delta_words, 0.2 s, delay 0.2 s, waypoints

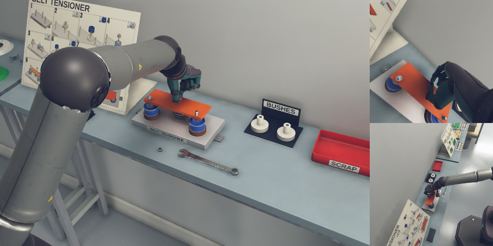R -49 681 926, 0 100 -2, 35 2 94, 2, tips 17 34 106, 19 58 107, 7 44 67, -10 40 59, -21 40 53. Base. Camera 1641, -4 64 77, 100 6 0

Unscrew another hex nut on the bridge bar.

R right 2 down 1 tipaway 1 ccw 32 tipleft 1 close 1t501509495i502490495m500500497r500501498l500501498 B500500500
